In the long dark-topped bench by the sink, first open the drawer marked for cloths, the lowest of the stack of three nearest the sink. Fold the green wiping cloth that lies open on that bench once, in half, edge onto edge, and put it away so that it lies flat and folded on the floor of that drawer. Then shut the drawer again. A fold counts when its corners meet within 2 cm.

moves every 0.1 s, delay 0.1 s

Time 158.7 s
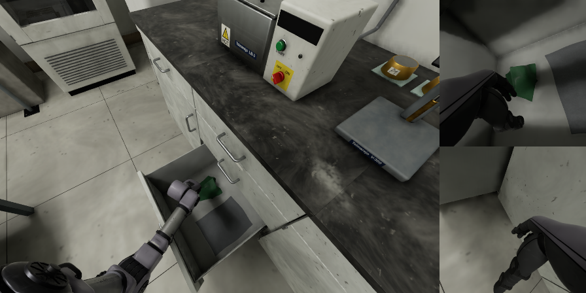C557 R556703195479590463544543579096t515488623i526605624m505606625r484606622l460602603e507635131 L465731320486597479453475415042t515481624i523424625m505425625r489460566l473463560e435656237 E529557

hold
L508510505503500498500
L514520512506500496500
L518525516507499494500
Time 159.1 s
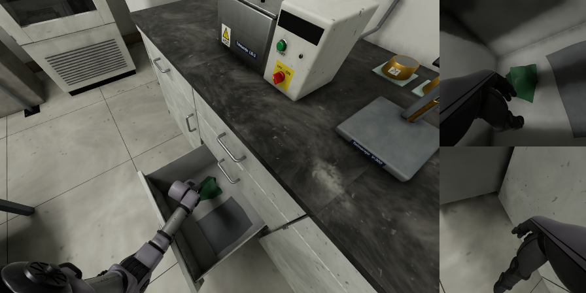C557 R556704195479590463544543579096t515488623i526605624m505606625r484606622l460602603e508635131 L467734321487598482453478415042t515481624i523424625m505425625r489460566l473463560e436656237 E529557

L518526517507499494500
L517527515508500494500
L514527512507500495500
L509526507506500496500
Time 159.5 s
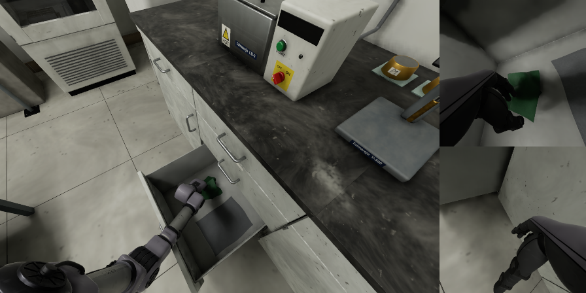C557 R556704195479590463544543579096t515488623i526605624m505606625r484606622l460602603e507635131 L475745328495600492452491413042t515481624i523424625m505425625r489460566l473463560e442656244 E529557

L504523503504500498500
L501520501503500499500
L500518500502500499500
L500510500
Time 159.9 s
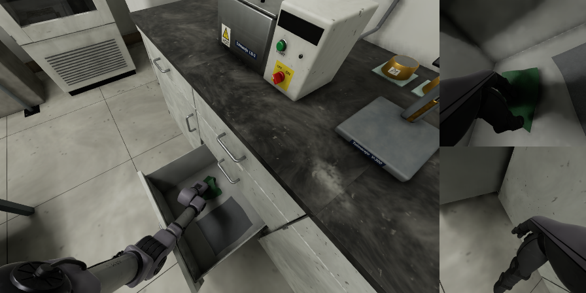C557 R556704195479590463544543579096t515488623i526605624m505606625r484606622l460602603e507635131 L477755330499600497452497412042t515481624i523424625m505425625r489460566l473463560e446654251 E529557

hold
hold
L499501499
hold
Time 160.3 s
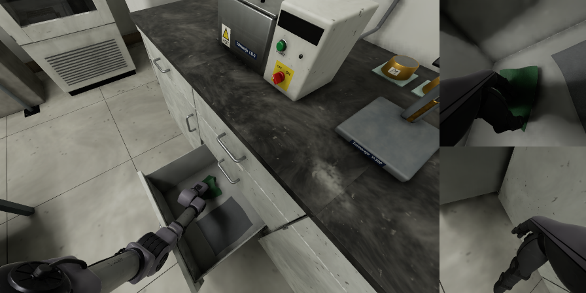C557 R556704195479590463544543579096t515488623i526605624m505606625r484606622l460602603e507635131 L477756330499600498452497412041t515481624i523424625m505425625r489460566l473463560e448654253 E529557

Lm500499500
hold
hold
L501500500m500499501
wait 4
L499502501m500501500
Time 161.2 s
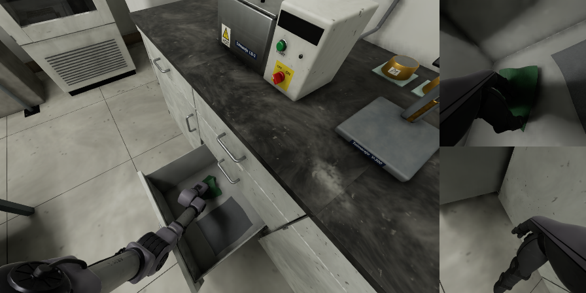C557 R556704195479590463544543579096t515488623i526605624m505606625r484606622l460602603e507635131 L477757330499600498452497412042t515481624i523424625m505424626r489460566l473463560e448654254 E529557

L497506502
L496507502
L496505500500500500500m500499500
L497504498
